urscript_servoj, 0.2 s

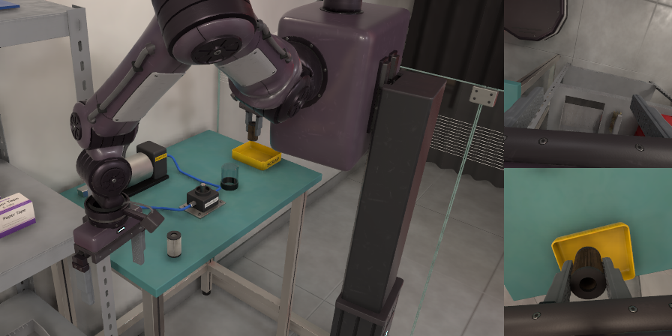R joints 90 59 -127 68 -55 13 -150, 486 -491 134, 0 0 -100, 96 -29 0, 36. L joints 19 125 -54 134 -46 6 114, 239 439 258, 0 0 -100, 0 100 0, 110. Torso joints 931. Base. Camera -259 899 831, 41 -78 -47, -87 -50 6
servoj([1.5789, 1.0296, -2.2185, 1.1902, -0.9644, 0.2297, -2.6212]) # right
rq_move(172) # right
servoj([0.3322, 2.1871, -0.9401, 2.3354, -0.8048, 0.0968, 1.9832]) # left
rq_move(0) # left
set_torso([0.931])
set_base([0.000, 0.000, 0.0000])

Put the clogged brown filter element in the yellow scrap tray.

servoj([1.4976, 0.9885, -2.2194, 1.0179, -0.9207, 0.3121, -2.7017]) # right
rq_move(195) # right
servoj([0.3301, 2.1839, -0.9397, 2.3331, -0.8051, 0.0954, 1.9828]) # left
set_base([0.000, 0.000, 0.0001])
